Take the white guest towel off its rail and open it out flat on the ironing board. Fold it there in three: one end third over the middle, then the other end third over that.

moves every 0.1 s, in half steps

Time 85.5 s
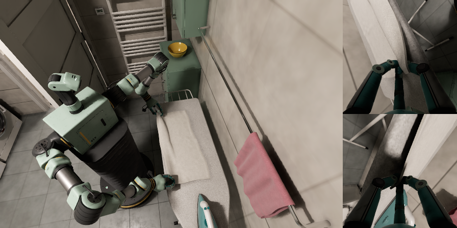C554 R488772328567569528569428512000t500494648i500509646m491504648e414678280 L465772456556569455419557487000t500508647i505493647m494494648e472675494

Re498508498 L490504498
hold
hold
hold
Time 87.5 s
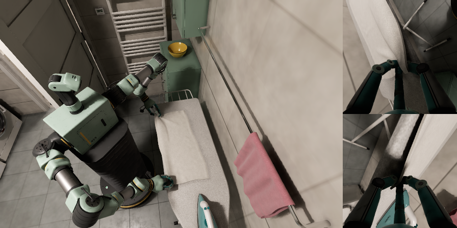C554 R486773328567569528569428512000t500494648i500509646m491504648e412680278 L462773456556570455419557486000t500508647i505493647m494494648e470678496

R535456508501500496500 L544456506
R547444510501500494500 L560444505500500498500
R555434512501500494500 L570436506
R561430513501500494500 L574430507
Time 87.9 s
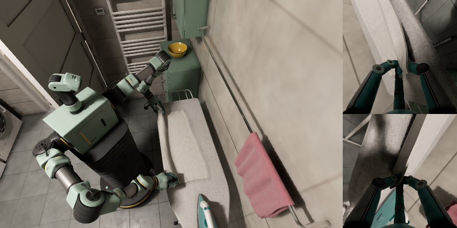C554 R494764330569567528567427511000t500494648i500509646m491504648e415675281 L472764457556570455419557487000t500508647i505493647m494494648e476668487

R561428513501500492500 L574426509502498498500
R561426513501498492500 L574422509
R559424512503498492500 L574420509504496499500
R559422510503498492500 L571420511504496499500
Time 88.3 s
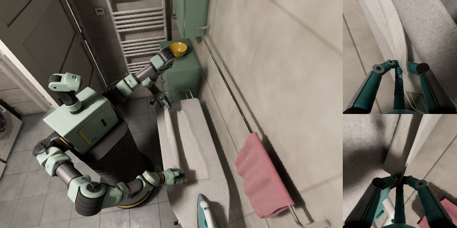C554 R504753332571564529564424511000t500494648i500509646m491504648e417668286 L484752458557570457419557486000t500508647i505493647m494494648e483653472

R557422510504500491500 L571420511506496499500e513420395
R557422510502500490500 L571420511506494499500
R557424512502500490500 L571420511509494497500
R559422512502500490500 L571420511509494497500
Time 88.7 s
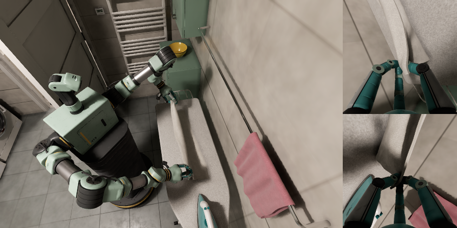C554 R514741334574560530560421510000t500494648i500509646m491504648e419663291 L496740460558572462420558486000t500508647i505493647m494494648e484640455

R557424510502498490500 L571420511509494497500
R559424508502498490500 L575422511509494497500
R559426508502498490500 L577424512511492498500
R561428511502500490500 L577426512511492498500e497482402
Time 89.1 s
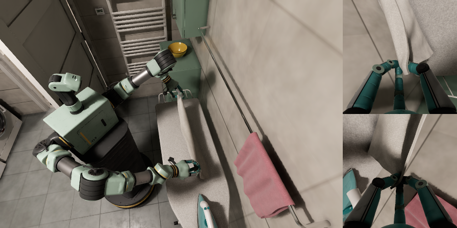C554 R525729335577556531556418510000t500494648i500509646m491504648e421659296 L509728463560573468420559487000t500508647i505493647m494494648e484633438

R563430511502500488500 L577428512511492498500e498490408
R563430511502500488500 L579430512511492498500e498496418
R563432511504500489500 L579430512511492496500
R565432511504500489500 L581432510511492496500
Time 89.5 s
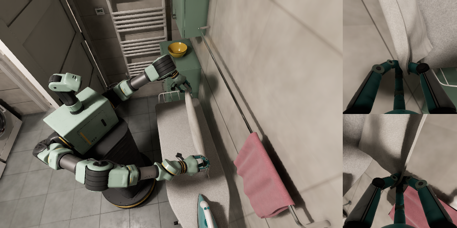C554 R536718337580551532551415509000t500494648i500509646m491504648e425658303 L522717465562574474422561487000t500508647i505493647m494494648e483631425

R563436511504500489500 L579436510509492495500
R561438513502498490500 L575442511509494495500
R553446511502498490500 L565450510509494497500
R541454511 L552460507507496497500
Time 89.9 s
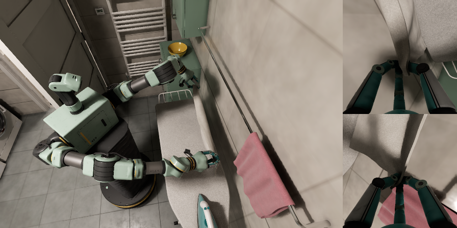C554 R546709339582546534547412508000t500494648i500509646m491504648e429660312 L535709467563575480423562487000t500508647i505493647m494494648e484634417

R523470506501500494500e517530529 L532474504
Re509522516 L512484502
hold
L496494499
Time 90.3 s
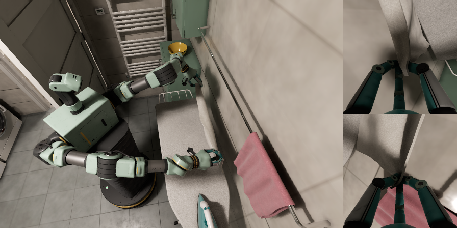C554 R549706340583545534545411507000t500494648i500509646m491504648e431663315 L538707467564574482423563487000t500508647i505493647m494494648e484635415

hold
hold
hold
hold
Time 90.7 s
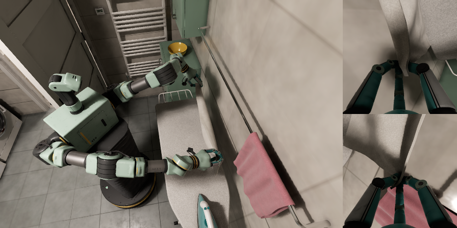C554 R549706340583545534545411507000t500494648i500509646m491504648e431663315 L538707467564574482423563487000t500508647i505493647m494494648e484635415

R492498501
hold
hold
hold
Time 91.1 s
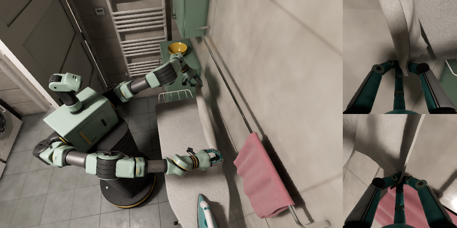C554 R549707340583545534545411507000t500494648i500509646m491504648e430662314 L538707467564574482423563487000t500508647i505493647m494494648e484635415

R494496499
hold
hold
hold
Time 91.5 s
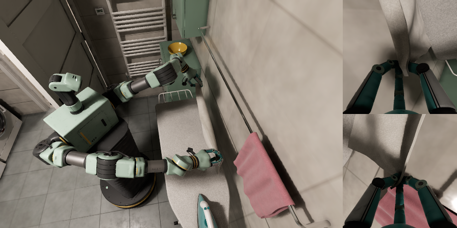C554 R549707340583545534545411507000t500494648i500509646m491504648e430662314 L538707467564574482423563487000t500508647i505493647m494494648e484635415

hold
hold
hold
hold
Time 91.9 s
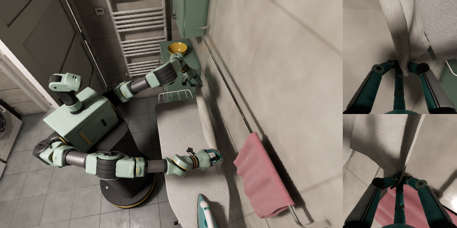C554 R549707340583545534545411507000t500494648i500509646m491504648e430662314 L538707467564574482423563487000t500508647i505493647m494494648e484635415

hold
hold
hold
hold
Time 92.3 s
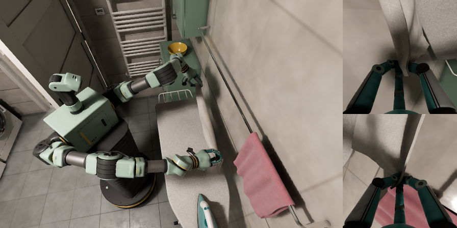C554 R549707340583545534545411507000t500494648i500509646m491504648e430663314 L538707467564574482423563487000t500508647i505493647m494494648e484635415

hold
hold
hold
hold
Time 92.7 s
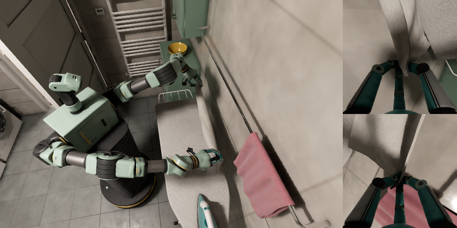C554 R549707340583545534545411507000t500494648i500509646m491504648e430662314 L538707467564574482423563487000t500508647i505493647m494494648e484635415

hold
hold
hold
hold
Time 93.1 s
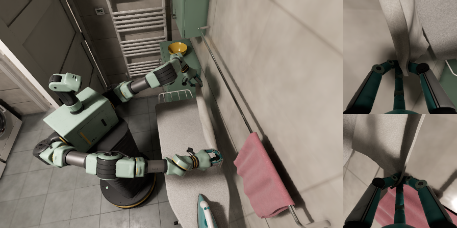C554 R549707340583545534545411507000t500494648i500509646m491504648e430662314 L538707467564574482423563487000t500508647i505493647m494494648e484635415

hold
hold
hold
hold
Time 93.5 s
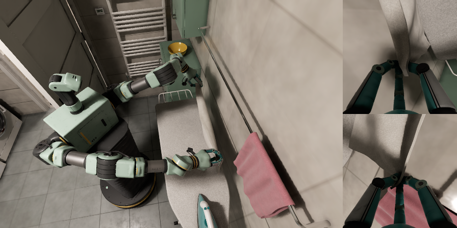C554 R549707340583545534545411507000t500494648i500509646m491504648e430662314 L538707467564574482423563487000t500508647i505493647m494494648e484635415

hold
hold
hold
hold
